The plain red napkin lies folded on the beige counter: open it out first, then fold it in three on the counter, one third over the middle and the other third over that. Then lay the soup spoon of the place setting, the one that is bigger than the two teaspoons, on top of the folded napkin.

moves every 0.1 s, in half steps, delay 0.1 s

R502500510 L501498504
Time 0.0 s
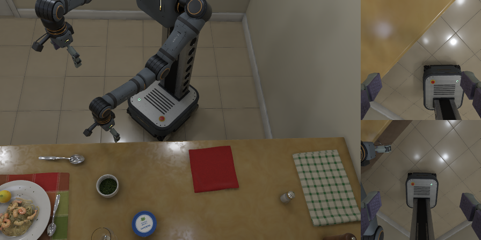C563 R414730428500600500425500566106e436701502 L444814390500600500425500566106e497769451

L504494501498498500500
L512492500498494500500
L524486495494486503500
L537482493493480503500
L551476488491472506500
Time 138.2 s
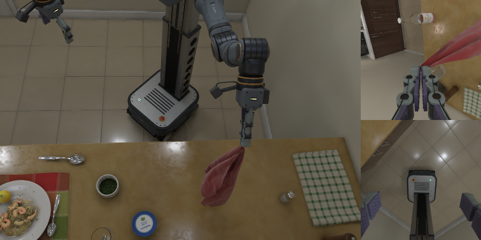C563 R414698428500600500425500566106e436668502 L558679328505569428500572570001e555698425

hold
hold
hold
hold
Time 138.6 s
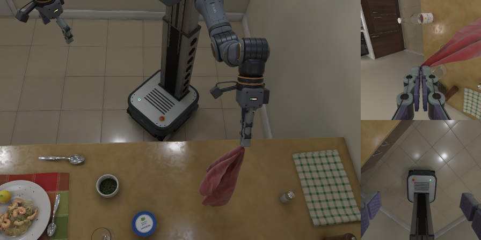C563 R414698428500600500425500566106e436668502 L558679328505569428500572570001e555698425

hold
hold
hold
hold
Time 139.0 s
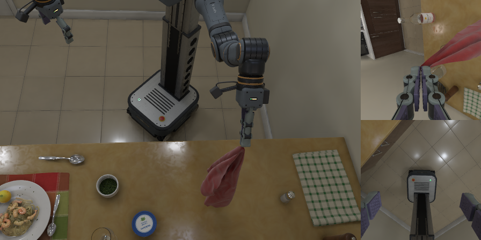C563 R414698428500600500425500566106e436668502 L558679328505570428500572570001e555698425

hold
hold
hold
hold
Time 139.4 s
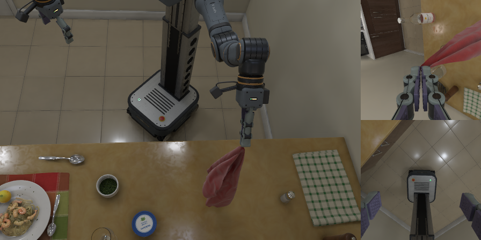C563 R414698428500600500425500566106e436668502 L558679328505570428500572570001e555698425

hold
hold
hold
hold
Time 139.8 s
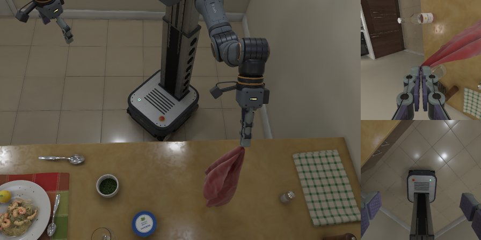C563 R414698428500600500425500566106e436668502 L558679328505570428500572570001e555698425

hold
hold
hold
hold
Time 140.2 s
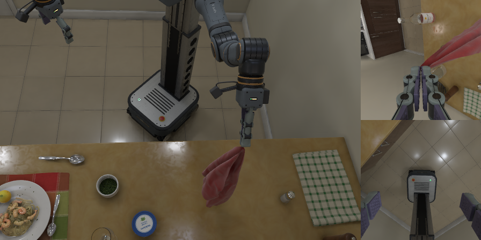C563 R414698428500600500425500566106e436668502 L558679328505570428500572570001e555698425

hold
hold
hold
hold
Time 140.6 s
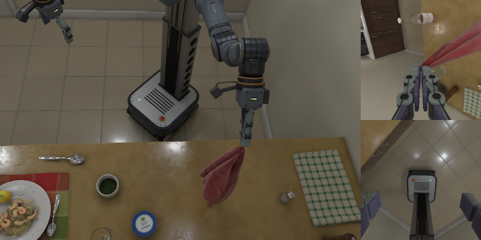C563 R414698428500600500425500566106e436668502 L558679328505569428500572570001e555698425

hold
hold
hold
hold
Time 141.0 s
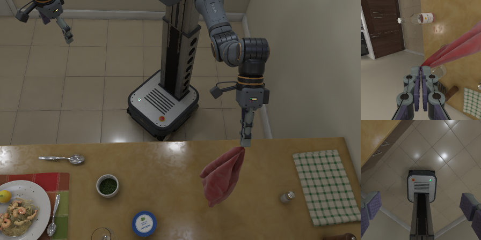C563 R414698428500600500425500566106e436668502 L558679328505570428500572570001e555698425

hold
hold
hold
hold
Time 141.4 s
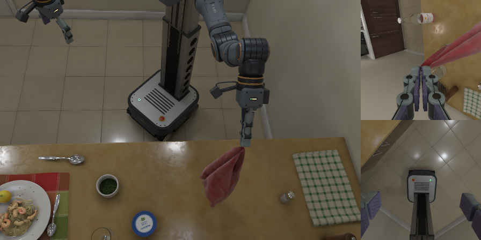C563 R414698428500600500425500566106e436668502 L558679328505570428500572570001e555698425

hold
hold
hold
hold
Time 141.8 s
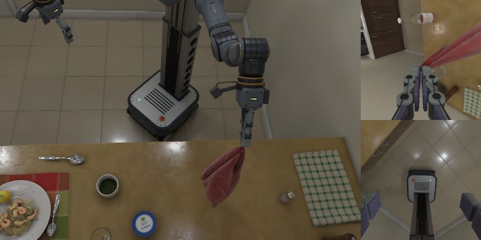C563 R414698428500600500425500566106e436668502 L558679328505570428500572570001e555698425

hold
hold
hold
hold
hold
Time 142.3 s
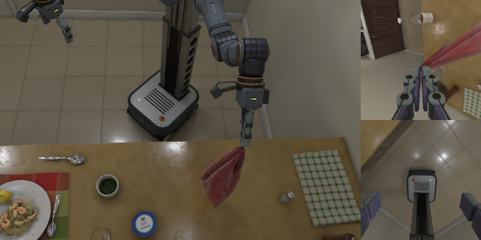C563 R414698428500600500425500566106e436668502 L558679328505570428500572570001e555698425

hold
hold
hold
hold
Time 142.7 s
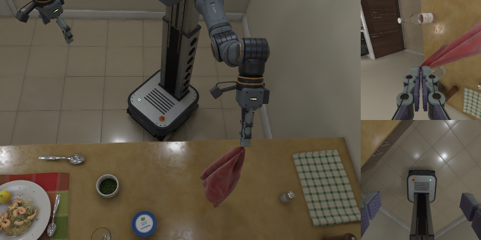C563 R414698428500600500425500566106e436668502 L558679328505570428500572570001e555698425

hold
hold
hold
hold
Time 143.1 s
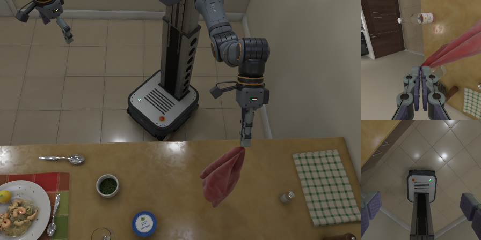C563 R414698428500600500425500566106e436668502 L558679328505570428500572570001e555698425

hold
hold
hold
hold
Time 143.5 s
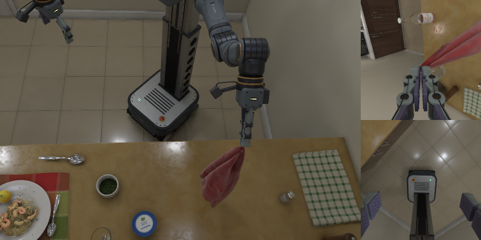C563 R414698428500600500425500566106e436668502 L558679328505570428500572570001e555698425

hold
hold
hold
hold
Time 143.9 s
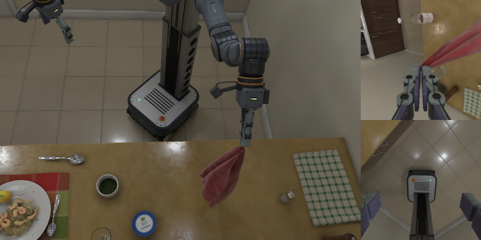C563 R414698428500600500425500566106e436668502 L558679328505570428500572570001e555698425

hold
hold
hold
hold
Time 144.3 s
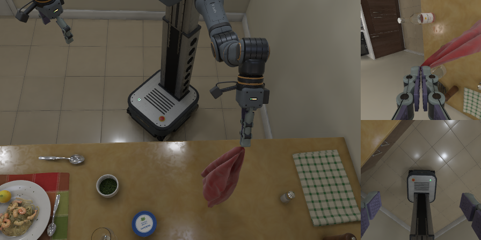C563 R414698428500600500425500566106e436668502 L558679328505570428500572570001e555698425

hold
hold
hold
hold
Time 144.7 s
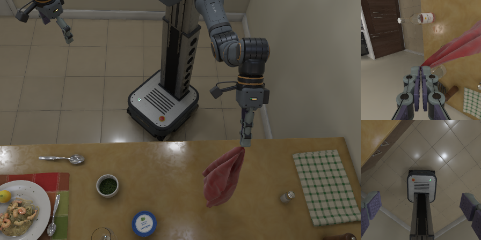C563 R414698428500600500425500566106e436668502 L558679328505569428500572570001e555698425

hold
hold
hold
hold
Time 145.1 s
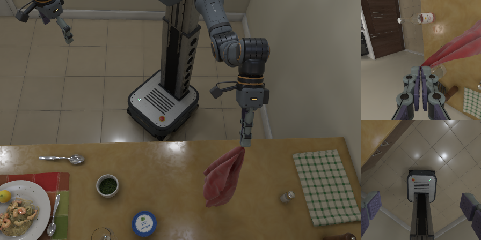C563 R414698428500600500425500566106e436668502 L558679328505570428500572570001e555698425

hold
hold
hold
hold
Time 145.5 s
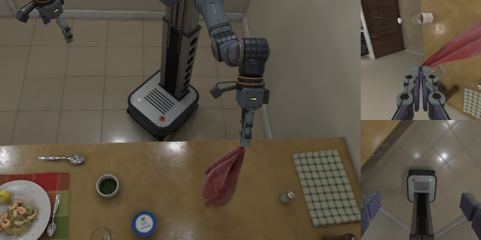C563 R414698428500600500425500566106e436668502 L558679328505570428500572570001e555698425

hold
hold
hold
hold
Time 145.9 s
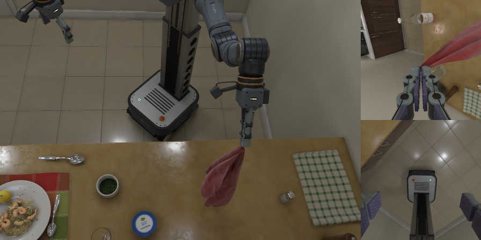C563 R414698428500600500425500566106e436668502 L558679328505570428500572570001e555698425

hold
hold
hold
hold
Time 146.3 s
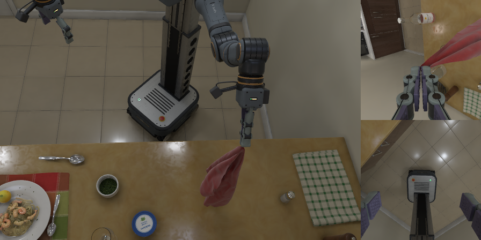C563 R414698428500600500425500566106e436668502 L558679328505570428500572570001e555698425

L504498501501502496500
L508498500500504492500
L513498495501506484500
L519500494502508477500
L525500491503510471500
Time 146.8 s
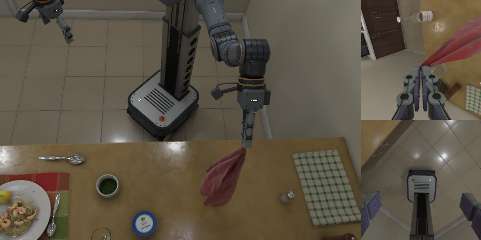C563 R414698428500600500425500566106e436668502 L559679327507570429505571570001e555697425

L528500488504512467500
L532500486505512464500
L532500486505512462500
L534500485505512462500
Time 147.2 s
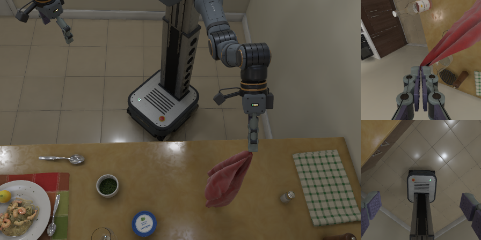C563 R414698428500600500425500566106e436668502 L563679325514570430521567571001e553695425

L532500486503514463500
L534500485503514463500
L534500485503514463500
L536500485505512462500
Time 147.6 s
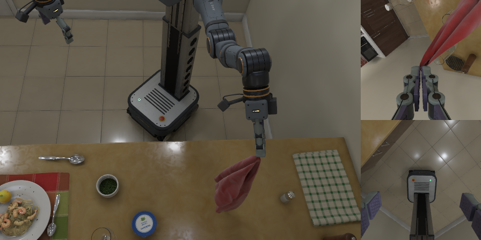C563 R414698428500600500425500566106e436668502 L568680321522568430538560570001e551693424

L534502485505512460500
L534500487505512460500
L532498488503514461500
L532500486503514463500
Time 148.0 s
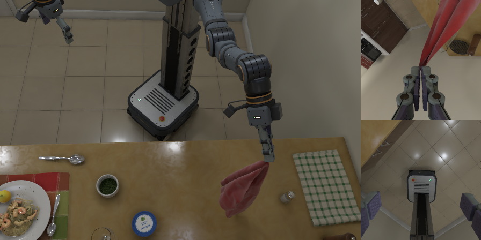C563 R414698428500600500425500566106e436668502 L574680318531565430554549569001e550692424

L534500485505514462500
L534502485505514462500
L534500485505514462500
L532500488503514463500
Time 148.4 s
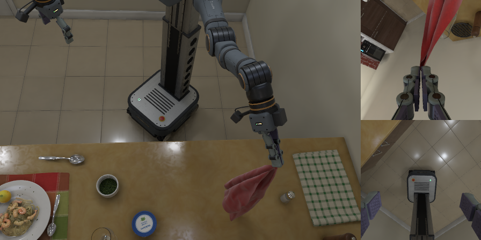C563 R414698428500600500425500566106e436668502 L579681315537560429567535565001e549691424

L532498488503512463500
L532498488503512463500
L532498488505512462500
L532500488505514462500
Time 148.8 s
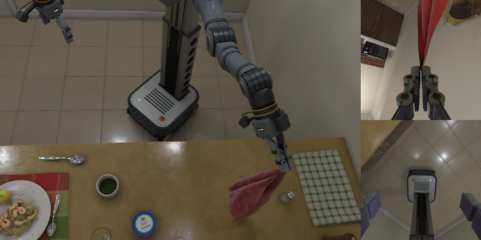C563 R414698428500600500425500566106e436668502 L584681312544554428577520561001e550691424

L532500486505514462500
L534500485505514462500
L534500485503514463500
L532500488503514463500
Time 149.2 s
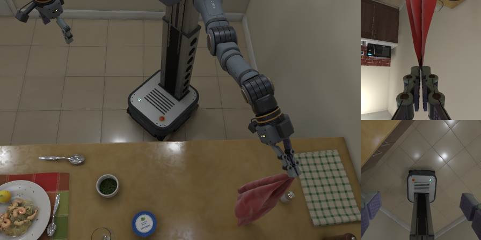C563 R414698428500600500425500566106e436668502 L589682309548547426583503556001e551690424

L532500488503514463500
L529500490503512465500
L525498493504510469500
L520498496503508475500
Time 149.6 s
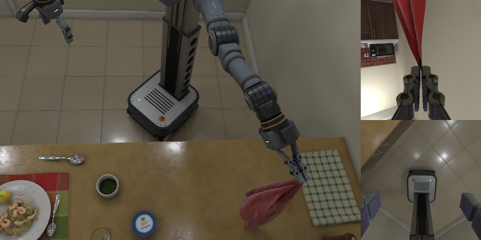C563 R414698428500600500425500566106e436668502 L594682306551539423586485550001e552690425

L514498499502506481500
L509498502500506488500
hold
hold
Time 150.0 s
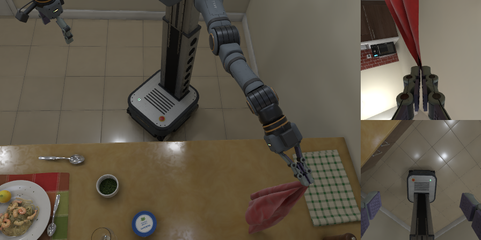C563 R414698428500600500425500566106e436668502 L596682304552535422585476546001e552690425

hold
hold
hold
hold
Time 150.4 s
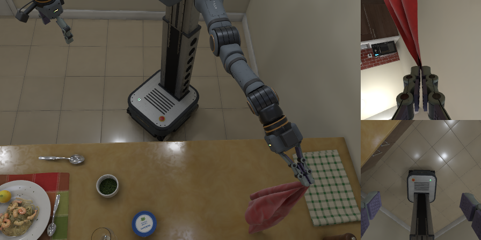C563 R414698428500600500425500566106e436668502 L596682304552534422586476546001e553691425

hold
L500496510
L498496513
hold
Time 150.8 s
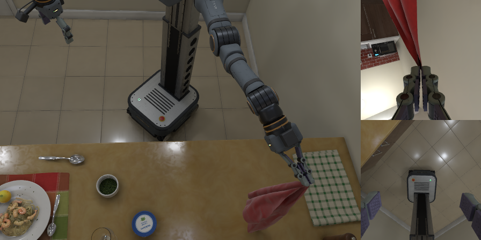C563 R414698428500600500425500566106e436668502 L596682304552534422585476546001e553691425

hold
hold
hold
hold
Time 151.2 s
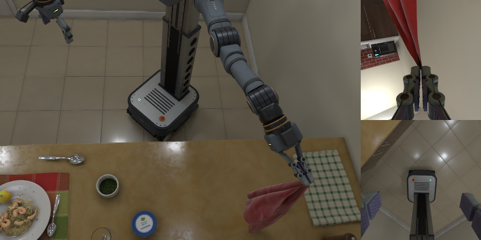C563 R414698428500600500425500566106e436668502 L596682305552534422585476546001e553692425

hold
hold
hold
hold
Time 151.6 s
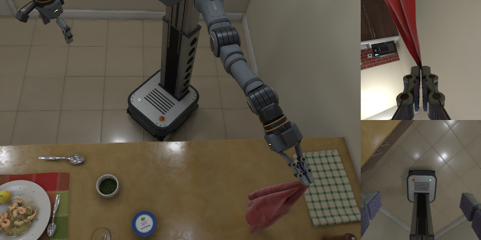C563 R414698428500600500425500566106e436668502 L596682305552534422585476546001e553692425

hold
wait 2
L496504513502500498500
L491514518503500495500
L483526526505502493500
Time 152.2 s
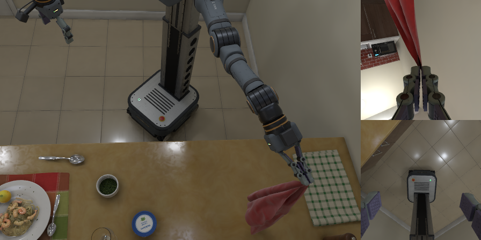C563 R414698428500600500425500566106e436668502 L596682305552534422585476546001e553692425

L472540534506504491500
L463550540508506486500
L456560545509508484500
L450564546511508484500
